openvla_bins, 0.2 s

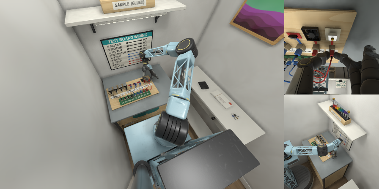R 77 -178 1108, 19 86 47, 93 -32 21, 7, tips 0 -16 174, 30 107 171, 0 15 176, -30 102 174. Base. Camera 899, 0 -54 -84

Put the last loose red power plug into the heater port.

128 127 127 126 128 128 0 128 120 133 128 128 128 128 140 136 128 125 130 128 128 128
